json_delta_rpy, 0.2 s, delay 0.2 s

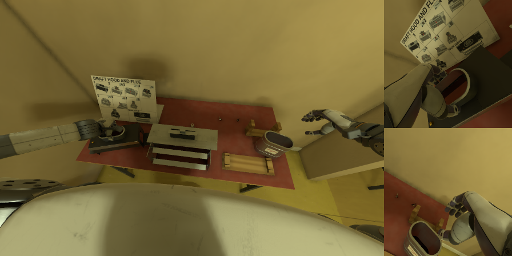R 469 -431 332, 24 19 -95, 97 4 26, 41, tips 15 19 124, 21 75 125, 4 75 125, -12 76 121, -28 77 109. L 414 483 169, -5 17 -98, -96 -27 0, 62, tips 17 -9 125, 21 -86 125, 4 -86 125, -13 -86 122, -28 -81 109. Base. Camera 119 9 777, 53 7 -85, 13 -99 0

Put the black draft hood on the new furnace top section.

{"left": {"position": {"x": 18.9, "y": 10.2, "z": 11.2}, "rotation": {"roll": 0.8, "pitch": 0.7, "yaw": 0.8}, "grip": 0.49}}
